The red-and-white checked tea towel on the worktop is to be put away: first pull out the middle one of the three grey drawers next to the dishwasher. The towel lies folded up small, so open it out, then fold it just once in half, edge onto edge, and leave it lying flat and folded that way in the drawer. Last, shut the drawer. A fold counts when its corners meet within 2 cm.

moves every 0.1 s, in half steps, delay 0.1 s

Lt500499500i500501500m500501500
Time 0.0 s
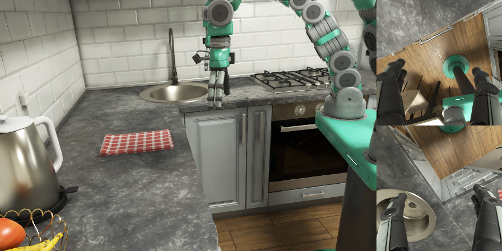C521 R528562617500600500464500407126t500425646i512574647m488574647e586479595 L521561467500600500536500593126t500575645i512426647m488426647e582473462

L500502506500502502500t500494500i500506500m500506500
L503508516500506506500t500488500i500512500m500512500
L504516534499514510500t500489500i500511500m500511500
L507526550497522514500t500491500i500511500m500511500
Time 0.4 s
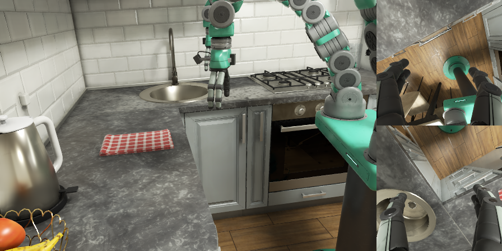C521 R528562617500600500464500407126t500425646i512574647m488574647e586479595 L521562470496600500541502591110t500564646i512437647m488437647e584473465

L508534562497526518500t500493500i500511500m500511500
L508536566499526522500t500495500i500511500m500511500
L510538568499528522500t500494500i500511500m500511500
L508536568499530522500t500493500i500511500m500511500
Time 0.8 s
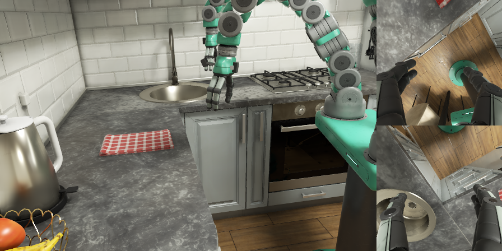C521 R528562617500600500464500407126t500425646i512574647m488574647e586479595 L522569482483599499555510583092t500557646i512449647m488449647e589474472

L510538568499530520500t500492500i500511500m500511500
L510538568499528522500t500492500i500511500m500511500
L508538568499528522500t500492500i500512500m500512500
L508538568499528522500t500491500i500512500m500512500
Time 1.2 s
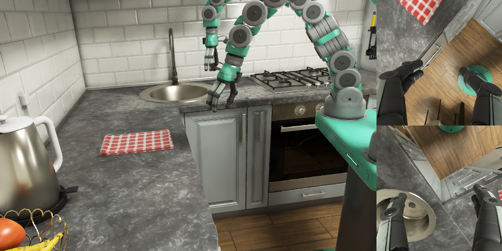C521 R528562617500600500464500407126t500425646i512574647m488574647e586479595 L523577497468595503569521569069t500548646i512462647m488462647e596476480

L508538568499528520500t500491500i500511500m500511500
L508536570499530522500t500491500i500506500m500506500
L508538568499530522500t500489500i500504500m500504500
L506536568499528522500t500488500
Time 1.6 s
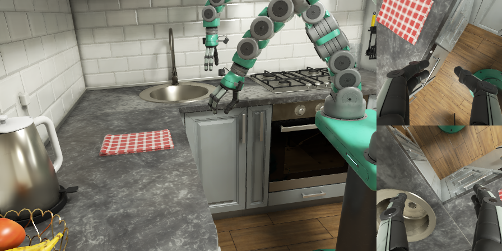C521 R528562617500600500464500407126t500425646i512574647m488574647e586479595 L525586514454588511579535551045t500535646i512473647m488473647e601483491

L508538568499528522500t500496499i500505499m500505499
L508540566499530522500t500487496i500512497m500512497
L508540566499530520500t500496499i500502499m500502499
L508540566499530520500t500499501i500496501m500496501
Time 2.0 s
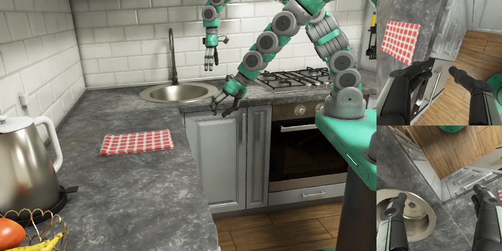C521 R528562617500600500464500407126t500425646i512574647m488574647e586479595 L525593526445581519581547535027t500525644i512481645m488481645e603488497

L508540566499530522500
L506538568499528522500
L504544566499526520500i500499500m500499500
L499554558501524516500
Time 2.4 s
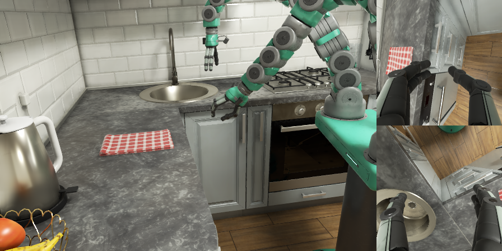C521 R528562617500600500464500407126t500425646i512574647m488574647e586479595 L526601541438572530578560517034t500526646i512475647m488475647e603497507

L491570549501516512500e477570555
L480586539500508506500e469582560
L476600531500504502500e461592560
L474602528
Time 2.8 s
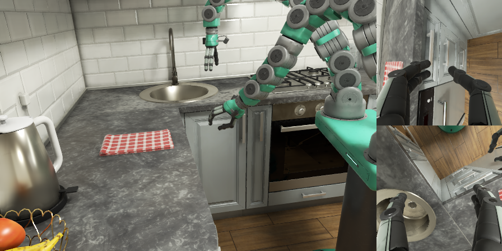C521 R528562617500600500464500407126t500425646i512574647m488574647e586479595 L524617551436568536575565509034t500526646i512475647m488475647e599511520

L471604526
L469604526
L467600524
L467594520
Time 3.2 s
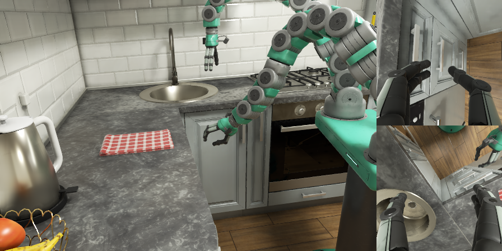C521 R528562617500600500464500407126t500425646i512574647m488574647e586479595 L517641558436568536575566509034t500526646i512475647m488475647e588536532

L465582516
L464572508
L468556506
L476538505
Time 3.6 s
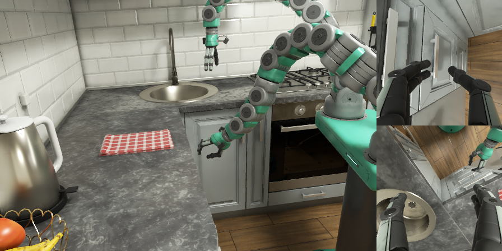C521 R528562617500600500464500407126t500425646i512574647m488574647e586479595 L511655561436568536575566509034t500526646i512475647m488475647e581548534

L486522501
hold
hold
L498502498
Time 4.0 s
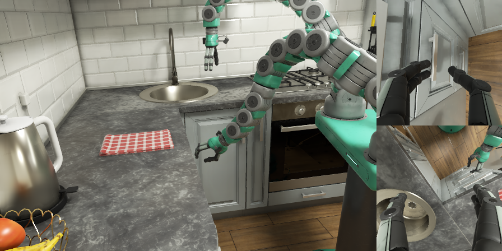C521 R528562617500600500464500407126t500425646i512574647m488574647e586479595 L508659561436568536575566509034t500526646i512475647m488475647e578553533

L492506498
L482512499
L468522500
L454528501
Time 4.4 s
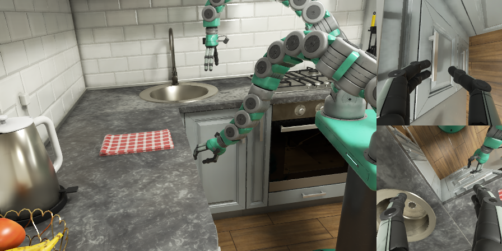C521 R528562617500600500464500407126t500425646i512574647m488574647e586479595 L505661561436568536575565509034t500526646i512475647m488475647e576555532

L450530499
L454534499
L464534498
L472532496
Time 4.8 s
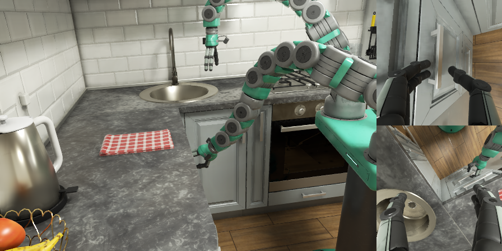C521 R528562617500600500464500407126t500425646i512574647m488574647e586479595 L495669561436568536575565509034t500526646i512475647m488475647e564564527

L478530497
L484528499
L490522499
L492514496
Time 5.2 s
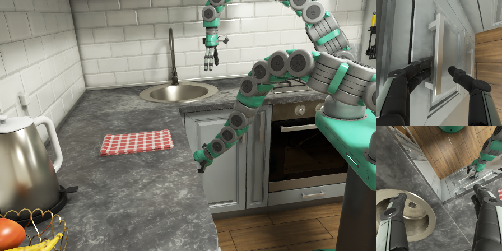C521 R528562617500600500464500407126t500425646i512574647m488574647e586479595 L491674560436568536575565509034t500526646i512475647m488476646e560569525

L494506498500498500500
L496502498m500496501
hold
Lm500495501
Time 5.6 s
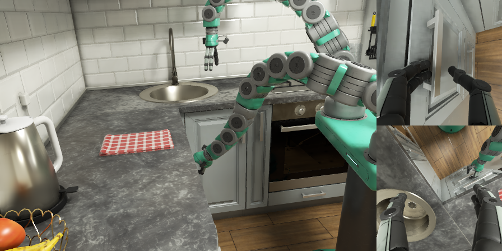C521 R528562617500600500464500407126t500425646i512574647m488574647e586479595 L491675560435568536574566510033t500526646i512475647m488478646e559570525

Lm500494501
L496500498m500493501
hold
Lm500492502
Le486496497
Lt500498500i500502500m500496502
Lt500492500i500507500m500505501
R500500500 L496500498t500488500i500511500m500505500
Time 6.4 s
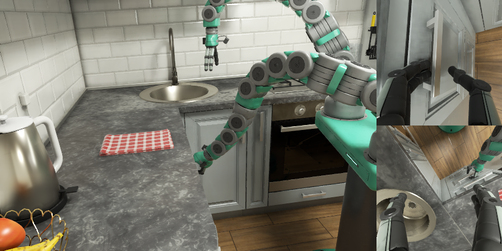C521 R528562617500600500464500407126t500425646i512574647m488574647e586479595 L491675560436568536575566510032t500526646i512476647m488478647e558570525

Lt500494500i500505500m500506500
Lt500495500i500505500m500505500
Lt500497499i500502499m500503499
Lt500492497i500506498m500505498
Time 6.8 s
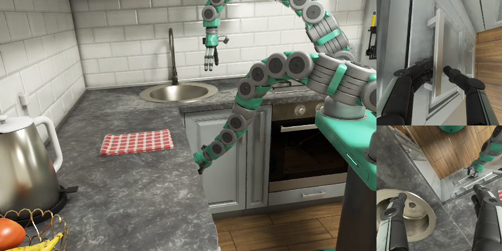C521 R528562617500600500464500407126t500425646i512574647m488574647e586479595 L490675560436568536575566510015t500517646i512484647m488484647e558570525

Lt500488495i500509497m500508497
Lt500491497
L500500500t500494498m500504499
L500500500t500494498
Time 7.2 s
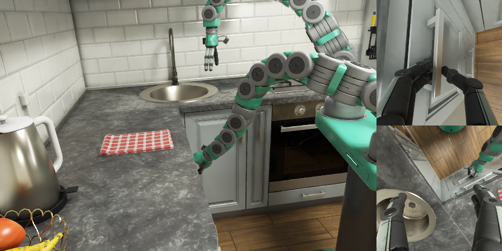C521 R528562617500600500464500407126t500425646i512574647m488574647e586479595 L490676560436568536575565510005t500511644i512486646m488492644e558570525

L500500500t500496498i500506498m500500501
L500500500t500498499i500504499m500499501
L500500500t500499500i500503500m500498501
Lt500500501i500502500m500497501
L510502501
L522502503
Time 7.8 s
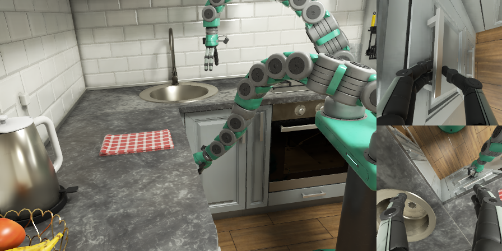C521 R528562617500600500464500407126t500425646i512574647m488574647e586479595 L490676560436568536575566510006t500511645i512487647m488490646e558570524

L546502505500500498500
L571500508500502496500t500503500i500506498m500499500
L595496513500502494500i500514496m500506498e560478541
L611494516502502494500i500519494m500510496e573474548
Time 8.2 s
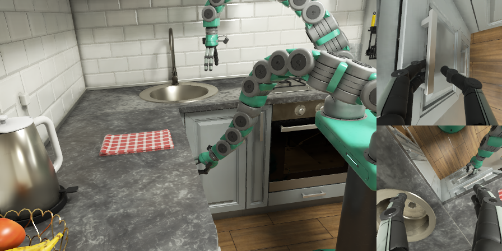C521 R528562617500600500464500407126t500425646i512574647m488574647e586479595 L500677561438570536577563510018t500512645i512475650m488480649e562569528

R500500500 L613498516502500494500i500516494m500507497e575480548
L613502514500500492500i500514494m500502499e579482546
L611500516500500492500m500501500
L611500514500500492500i500512495m500499501
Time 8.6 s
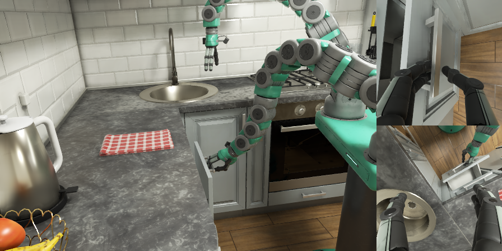C521 R528562617500600500464500407126t500425646i512574647m488574647e586479595 L523676564441572537580559511010t500514645i512485647m488488646e578565537

L611500514499500490500i500512496
L611502512499500490500i500512496
L611502514502502492500
L611500516502502492500
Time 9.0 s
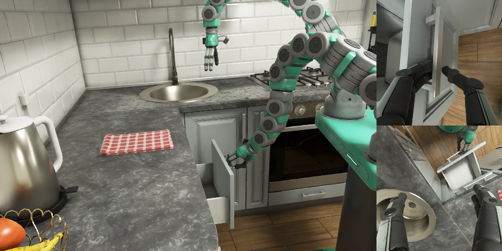C521 R528562617500600500464500407126t500425646i512574647m488574647e586479595 L546676567446575537583554511009t500514645i512487646m488487647e594561546

L611500514499500490500
L611500516499500490500
L607500514501500490500i500510496
L603500512502502492500m500499500e559490515
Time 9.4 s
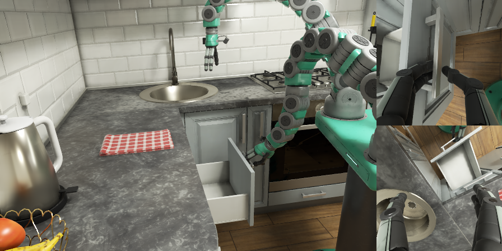C521 R528562617500600500464500407126t500425646i512574647m488574647e586479595 L569676570450578538586549512009t500514645i512488646m488488646e610559551

L591500511500502494500e532490506
L575502512500500496500e518492501
L553502509m500497501e510496499
L532502504500502498500
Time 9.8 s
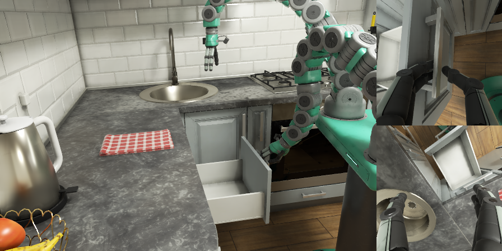C521 R528562617500600500464500407126t500425646i512574647m488574647e586479595 L587676572453580538588546512008t500514645i512488646m488489646e619557554

L514502501i500509497
Lm500496501
Li500508497
hold
Rt500501500i500499500m500499500 Lt500502500i500507497m500494501
R496502496498504500500t500507500i500493500m500493500 L500500500t500508500i500500497m500487501e488498495
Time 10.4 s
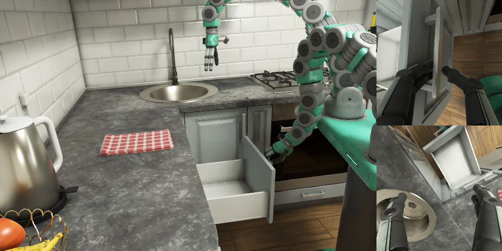C521 R528562617500600500464500407126t500425646i512574647m488574647e586479595 L590676573453580538588546512009t500514645i512487647m488488646e621557554

R492506492494508498500t500512500i500488500m500488500 Lt500513501i500493498m500480501e481498491
R485512487488516495500t500511500i500489500m500489500 L500498502t500516500i500486498m500472500
R479518481482526493500t500509499i500490499m500490499 L500496502t500511500i500485499m500471500e481496489
R475524475478530493500t500506500i500489500m500489500 L502492502i500488499m500475499e477494487
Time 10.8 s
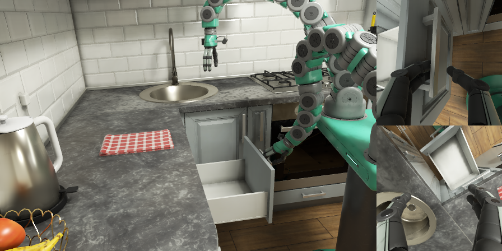C521 R526563615501600495458496409109t500436646i512562647m488562647e583481596 L590676573454580538588546511030t500526646i512478645m488479646e619557553

R470526474476532493500t500505500i500489500m500489500 L502490500i500493499m500481499e481492487
R470524474476532493500t500506500i500488500m500488500 L506480502i500498500e485482485
R470526474476532493500t500507500i500489500m500489500 L510468501m500492500e493470482
R470524474476532493500t500508500i500489500m500489500 L514450501i500503501m500498500e495452476
